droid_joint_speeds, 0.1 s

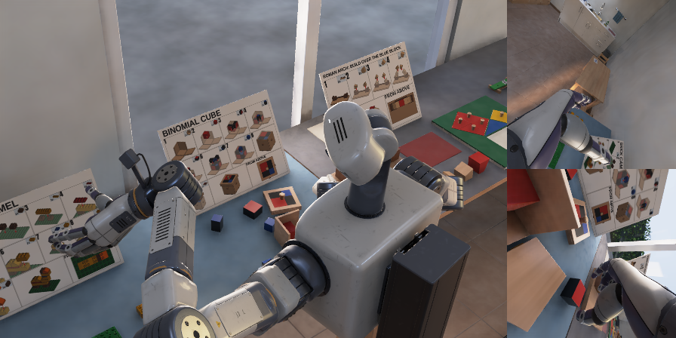R joints 6 52 -34 105 -7 -81 43, 453 -462 800, -14 -62 -77, 97 -23 1, 47, tips 15 4 124, 15 89 125, 6 44 75, -10 40 66, -22 39 60. L joints 27 120 9 137 -105 94 3, 403 438 1355, 93 16 -34, 28 -89 35, 96, tips 15 12 123, 21 -106 124, 4 -106 125, -13 -107 122, -28 -104 102. Torso joints 745. Base. Camera -484 860 2225, 54 -55 -63, -71 -71 1

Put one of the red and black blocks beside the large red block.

[-0.03, -0.09, -0.04, -0.22, -0.11, 0.18, 0.07, 0.51, 0.000, 0.000, 0.000, 0.000, 0.000, 0.000, 0.000, 0.000, 0.000, 0.000, 0.000, 0.000, 0.000, 0.000, 0.000, 0.00, 0.00, 0.00, 0.00, 0.00, 0.00, 0.00, 0.00, 0.000, 0.000, 0.000, 0.000, 0.000, 0.000, 0.000, 0.000, 0.000, 0.000, 0.000, 0.000, 0.000, 0.000, 0.000, 0.000, 0.000, 0.000, 0.00]
